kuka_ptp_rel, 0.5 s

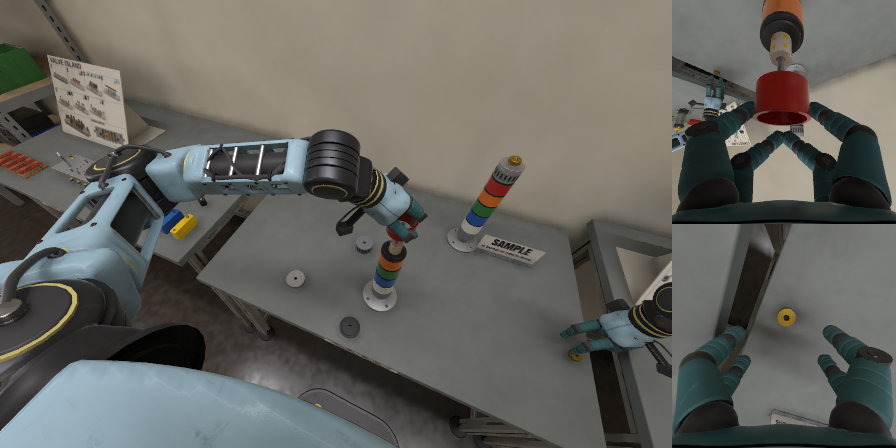R joints 80 52 -119 58 106 -56 -115, 514 -454 74, 1 0 -100, -46 89 -1, 80, tips 19 -48 131, 19 48 131, -19 48 131, -19 -48 131. L joints 71 49 -70 130 58 -67 -51, 465 33 353, 51 -47 -72, 67 74 -1, 49, tips 19 31 131, 19 -35 131, -19 -6 130, -19 5 130. Torso joints 757. Base. Camera 124 30 711, 57 26 -78, 41 -91 0

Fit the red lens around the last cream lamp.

R: GRIP(79.9)
L: PTP_REL {A1 -4.98, A2 0.50, A3 -3.34, A4 -0.67, A5 -7.06, A6 4.10, A7 0.48}
L: GRIP(34.7)
